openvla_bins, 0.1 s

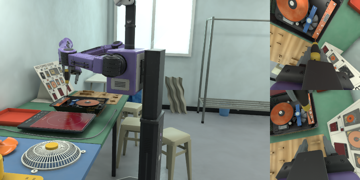R -481 -61 1876, -10 92 -38, -99 -6 10, 54. L -483 -110 1744, -4 98 22, -98 1 -20, 29. Base. Camera 510, 4 -97 -22

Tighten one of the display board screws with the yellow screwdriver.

128 128 128 128 128 128 147 127 128 128 128 84 117 0 128 128 128
